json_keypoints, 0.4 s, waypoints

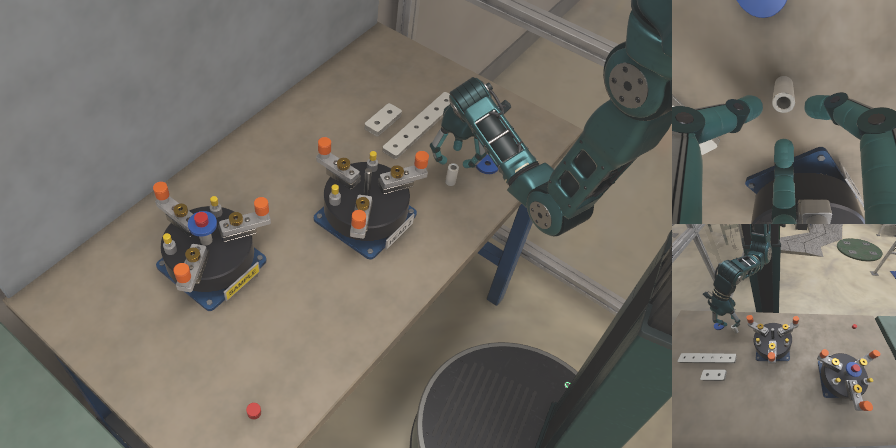R 373 -228 92, 0 0 -100, -28 96 0, 42, tips 0 -29 152, 25 14 152, -26 15 153. Camera 120 824 1221, 28 -53 -80, -88 -48 1
{"arm": {"points": [372.9, -227.6, 212.2, 381.8, -257.6, 92.3, 364.7, -198.3, 92.1], "thumb": [0.0, -29.3, 152.0], "index": [24.8, 14.3, 152.5], "middle": [-25.5, 14.7, 152.8]}}

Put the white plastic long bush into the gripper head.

{"arm": {"points": [373.8, -227.3, 168.8, 382.7, -257.6, 48.9, 365.4, -197.6, 48.7], "thumb": [0.0, -29.5, 152.0], "index": [25.5, 14.7, 152.1], "middle": [-25.7, 14.3, 152.9]}}
